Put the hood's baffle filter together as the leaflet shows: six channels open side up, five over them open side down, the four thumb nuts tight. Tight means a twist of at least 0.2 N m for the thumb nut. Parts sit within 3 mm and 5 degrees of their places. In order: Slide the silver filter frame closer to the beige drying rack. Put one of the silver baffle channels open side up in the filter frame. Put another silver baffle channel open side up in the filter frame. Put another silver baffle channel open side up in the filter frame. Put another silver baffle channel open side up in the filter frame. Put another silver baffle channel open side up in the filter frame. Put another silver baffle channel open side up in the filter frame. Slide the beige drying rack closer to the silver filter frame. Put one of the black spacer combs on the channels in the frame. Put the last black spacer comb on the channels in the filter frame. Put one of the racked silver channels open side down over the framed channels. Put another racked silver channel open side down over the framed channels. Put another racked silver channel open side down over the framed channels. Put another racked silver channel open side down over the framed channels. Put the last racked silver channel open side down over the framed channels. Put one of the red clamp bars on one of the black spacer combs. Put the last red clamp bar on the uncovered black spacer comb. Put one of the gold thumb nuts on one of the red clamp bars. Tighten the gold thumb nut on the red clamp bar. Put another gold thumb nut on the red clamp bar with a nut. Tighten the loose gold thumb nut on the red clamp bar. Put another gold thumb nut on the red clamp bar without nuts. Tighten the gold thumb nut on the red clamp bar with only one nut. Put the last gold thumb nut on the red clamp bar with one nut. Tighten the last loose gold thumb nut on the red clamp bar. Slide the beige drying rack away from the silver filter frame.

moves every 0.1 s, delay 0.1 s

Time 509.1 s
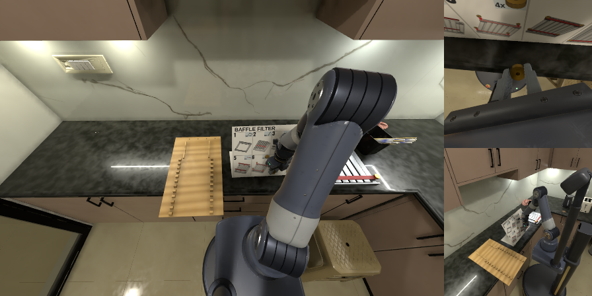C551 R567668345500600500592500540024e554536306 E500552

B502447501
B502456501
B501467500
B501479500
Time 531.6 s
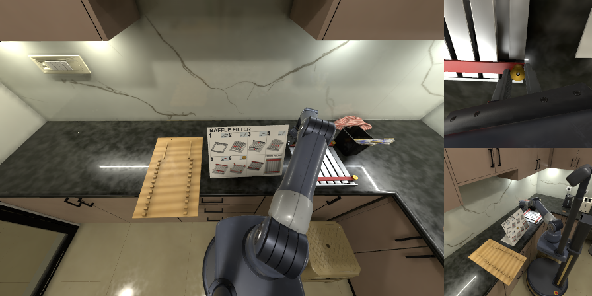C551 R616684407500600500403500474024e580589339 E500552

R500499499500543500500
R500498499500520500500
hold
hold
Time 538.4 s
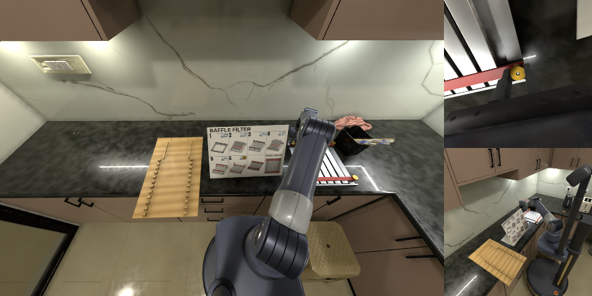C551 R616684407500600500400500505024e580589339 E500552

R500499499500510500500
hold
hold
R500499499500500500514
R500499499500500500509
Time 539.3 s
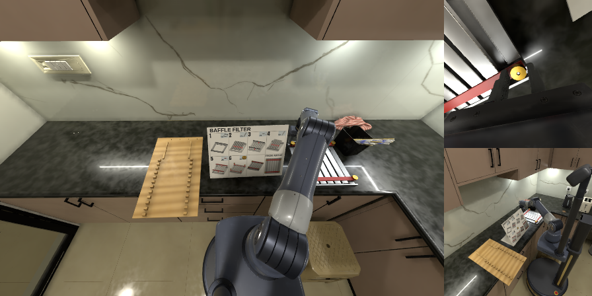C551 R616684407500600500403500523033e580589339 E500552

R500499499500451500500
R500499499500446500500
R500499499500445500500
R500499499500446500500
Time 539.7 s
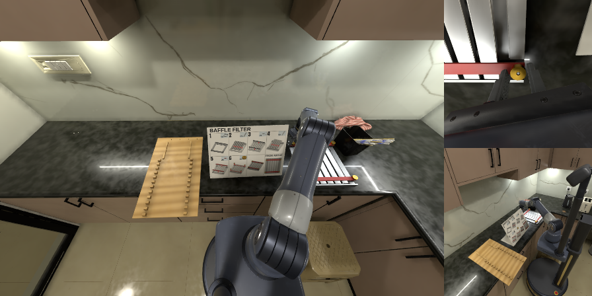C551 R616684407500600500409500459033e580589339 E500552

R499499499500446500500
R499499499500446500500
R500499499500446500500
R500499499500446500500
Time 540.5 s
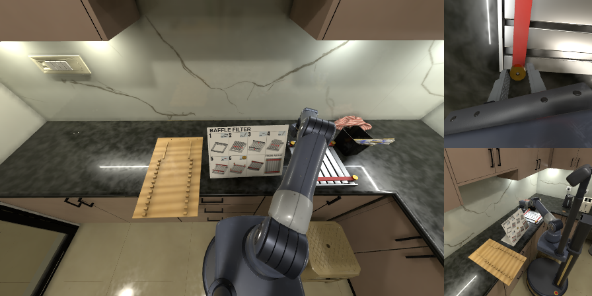C551 R616684407500600500538500407033e580589339 E500552

R499499499500446500500
R499499499500445500500
R500499500500446500500
R500499499500447500500
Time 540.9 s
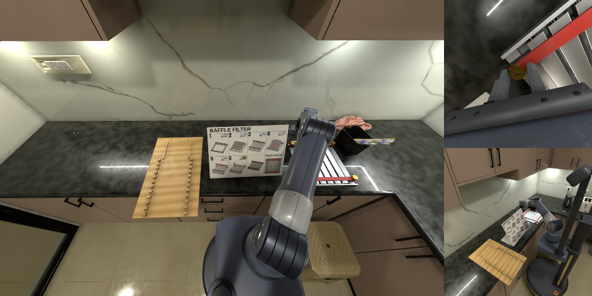C551 R616684407500600500597500475033e580589339 E500552

R500499499500446500500
R500499499500446500500
R500499499500445500500
R500499499500446500500
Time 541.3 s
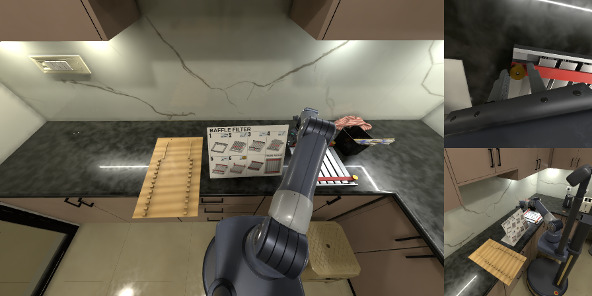C551 R616684407500600500585500553033e580589339 E500552

R500499499500447499500
R500499499500446499500
R499499499500446500500
R499499499500445500500
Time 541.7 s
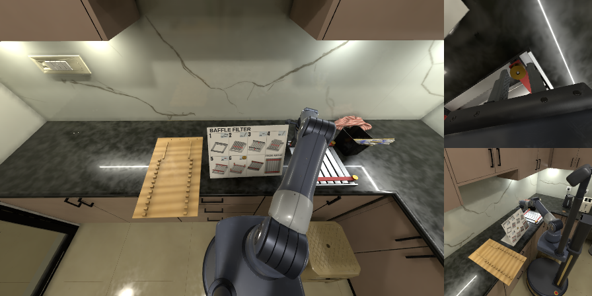C551 R616684407500600500519500598033e580589339 E500552

R499500499500446500500
R500499499500446500500
R500499499500458500500
R500499499500480500500
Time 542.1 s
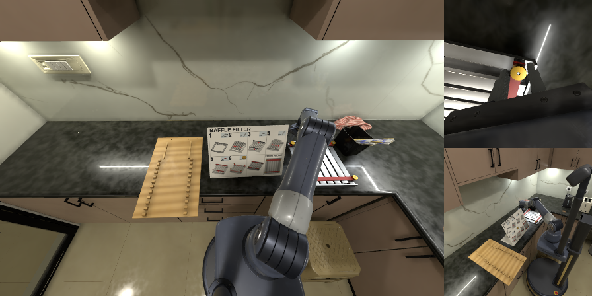C551 R616684407500600500440500580033e580589339 E500552

R500499499500507500467
R500499499501532500500
R500499499501546500500
R500499499500550500500
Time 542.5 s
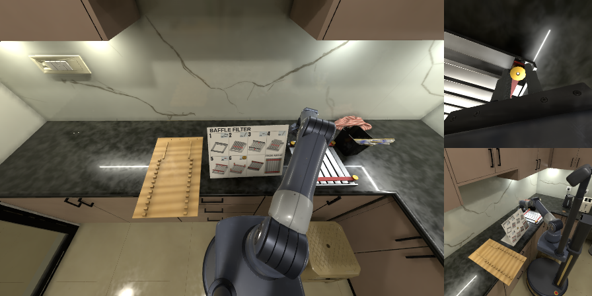C551 R616684407500600500444500583026e580589339 E500552

R500499499500551500500
R500499499500551500500
R500499499500550500500
R500499499500550500500
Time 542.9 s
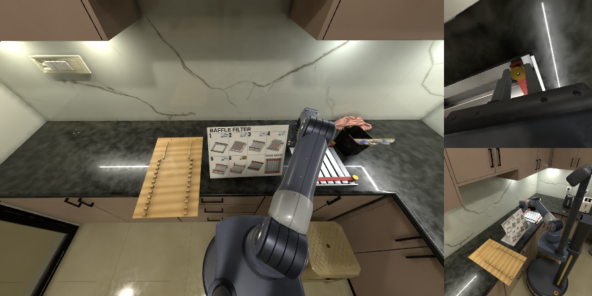C551 R616684407500600500518500598025e580589339 E500552

R500499499500551500500
R500499499500550500500
R500499499500550500500
R499499499500551500500
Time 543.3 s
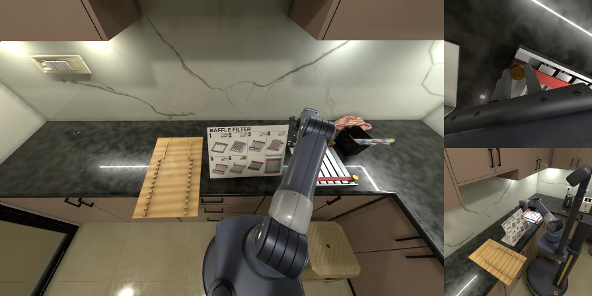C551 R616684407500600500581500558025e580589339 E500552

R499499499500551500500
R500499499501550500500
R500499499501550500500
R500499499500551500500
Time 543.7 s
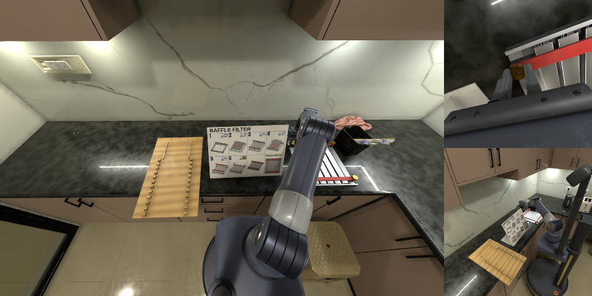C551 R616684407500600500599500486024e580589339 E500552

R500499499500551500500
R500499499500551500500
R500499499500551500500
R500499499501550500500
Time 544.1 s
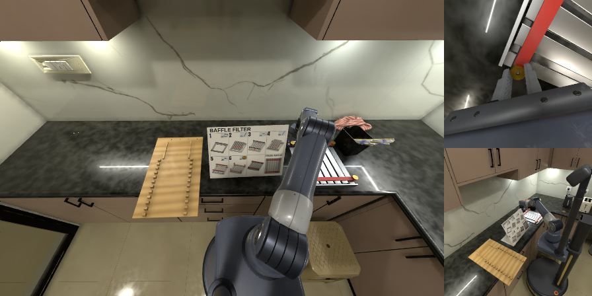C551 R616684407500600500561500421024e580589339 E500552

R500499499501551500500
R500499499500551500500
R500499499500539500500
R500499499500520500500
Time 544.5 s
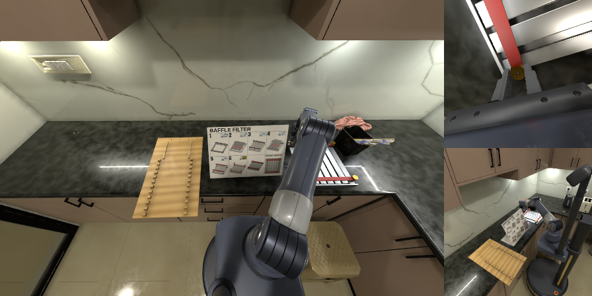C551 R616684407500600500489500401024e580589339 E500552

hold
hold
R500499499500517500500
R500499499500531500500
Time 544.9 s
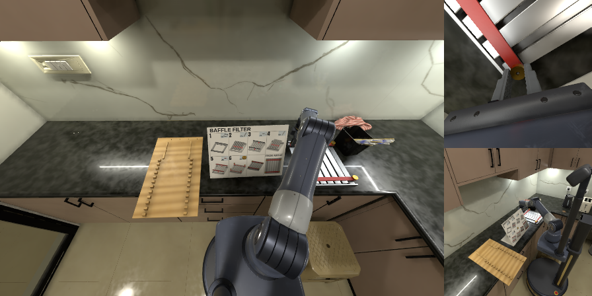C551 R616684407500600500472500404024e580589339 E500552

R500499499500523500500
hold
hold
hold
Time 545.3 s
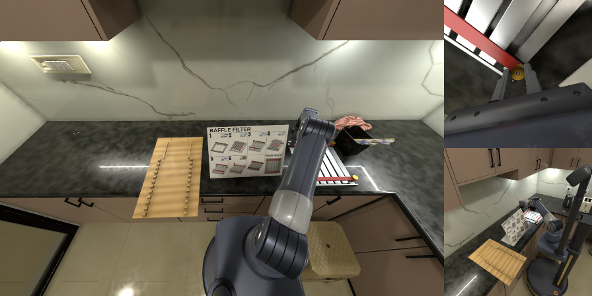C551 R616684407500600500445500416024e580589339 E500552

R500499499501517500500
R500499499501531500500
R500499499500523500500
hold
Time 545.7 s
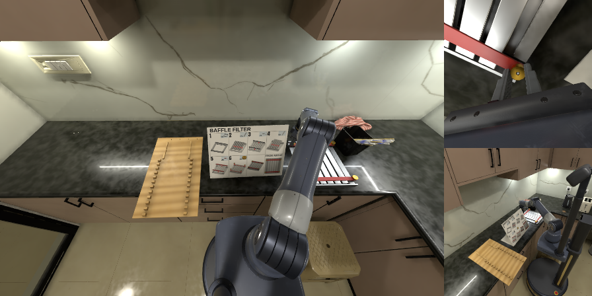C551 R616684407500600500428500431024e580589339 E500552

R500499499500502500500
hold
R500499499500501500514
R500499499500501500512
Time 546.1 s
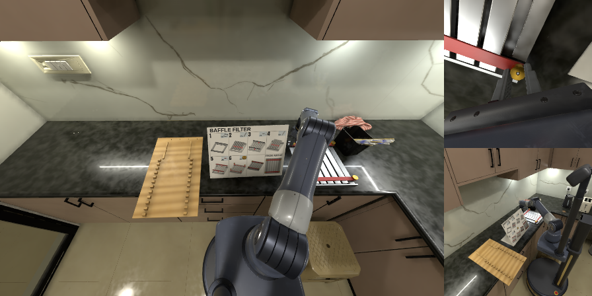C551 R616684407500600500423500436024e580589339 E500552

hold
hold
R499498499
R499491499
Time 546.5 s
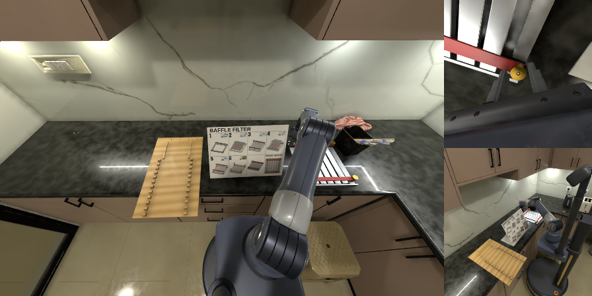C551 R616684407500600500423500437036e580589339 E500552

R499484499
R500483499
R500487499
R500492499
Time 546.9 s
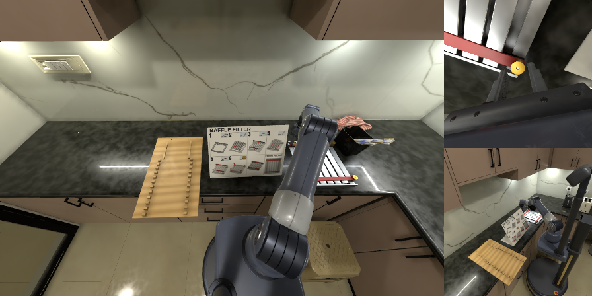C551 R616678407500600500423500437036e580586338 E500552

R499497499
hold
hold
R501490492500497500491
R502480483500494500500
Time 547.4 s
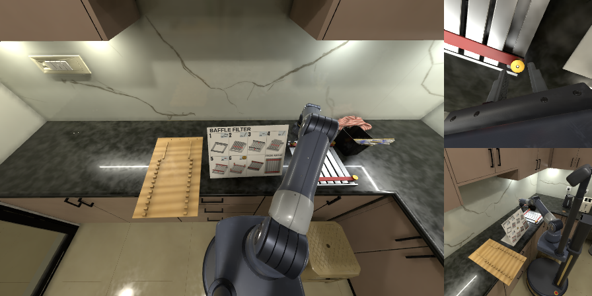C551 R616677407500600500423500437036e580585338 E500552

R501470472500491500500
R498464463500488500500
R495463458500486500500
R493466457500486500500
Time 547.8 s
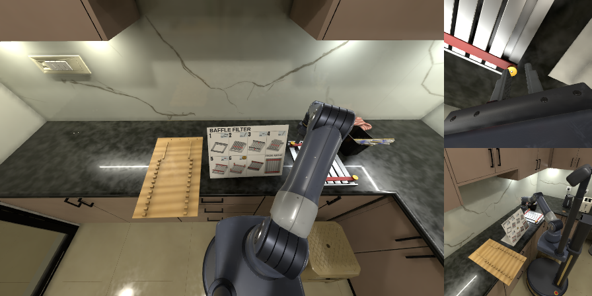C551 R616668398500600500430500429027e578569330 E500552

R489469455500485500500
R484472454499483500500
R478477452499482500500
R472483451499482500500
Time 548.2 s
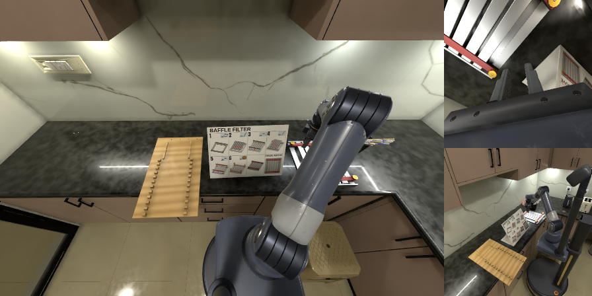C551 R612652377500600501451501413027e573549315 E500552

R466491454500481500500
R461498460500481500500
R457504465499481501500
R453507468499481501500
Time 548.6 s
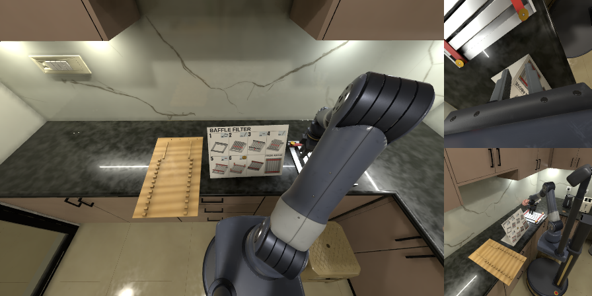C551 R597648357501600501477501403027e563535301 E500552

R451509473499481500500
R451510478500481500500
R450511483500481501500
R448511486499481501500
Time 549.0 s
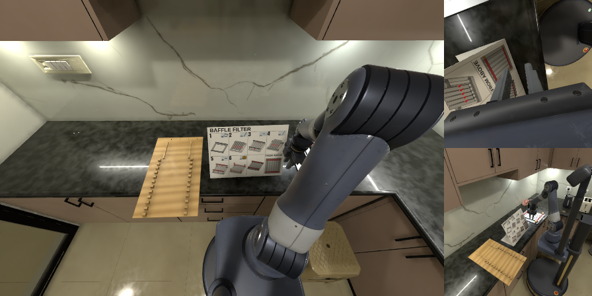C551 R577652345501600501506501400027e554530293 E500552

R448512489499482500500
R447513490500482500500
R446513491500481501500
R446512493500481501500
